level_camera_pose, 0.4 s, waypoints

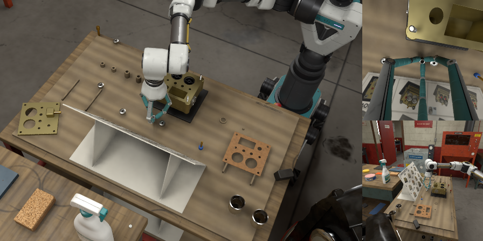R -18 1214 833, 0 100 0, 70 0 -71, 11, tips 0 -13 199, 10 5 199, -10 6 198. Base. Camera 1250, 5 83 56, 100 -7 0
R495804458500600500570500429011t500500500i500500500m500500500 B500500500

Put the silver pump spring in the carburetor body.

R499782465507599514564506423000t500506498i491494497m509495497
